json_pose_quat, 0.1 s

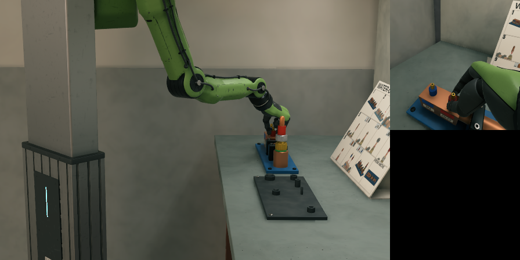R 613 -178 79, 25 36 -90, 82 -58 -1, 4, tips 16 32 124, 16 58 125, 7 45 62, -10 43 56. Base. Camera -1082 -1558 560, 68 71 -22, 72 -69 1
{"arm": {"position": [0.613, -0.178, 0.079], "rotation": [0.107, -0.866, -0.446, -0.198], "gripper": 0.004, "thumb": [0.016, 0.032, 0.124], "index": [0.016, 0.058, 0.125], "middle": [0.007, 0.045, 0.062], "ring": [-0.010, 0.043, 0.056]}, "base": [0.000, 0.000, 0.000]}

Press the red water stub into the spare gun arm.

{"arm": {"position": [0.611, -0.179, 0.076], "rotation": [0.111, -0.868, -0.445, -0.189], "gripper": 0.000, "thumb": [0.019, 0.063, 0.111], "index": [0.022, 0.028, 0.111]}, "base": [0.000, 0.000, 0.001]}
